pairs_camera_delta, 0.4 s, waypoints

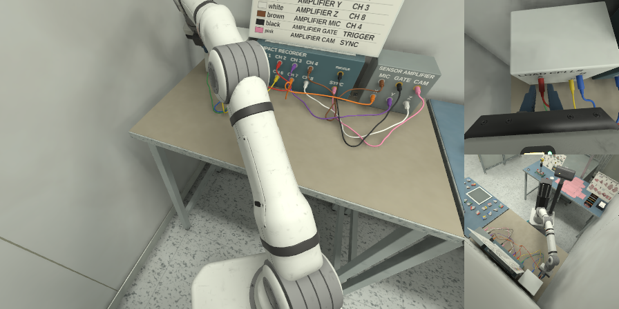R -81 -391 814, 19 19 96, 93 28 -24, 22. Base. Head -10 49. Camera 475, 0 -65 -76

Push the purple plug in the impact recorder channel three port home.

position x=+17 y=+34 z=-68 rotation rx=-0.3 ry=+0.1 rz=+0.2 | base forward=-1 left=+0 turn_left=+0.0 | head pan=+0.2 tilt=+0.0
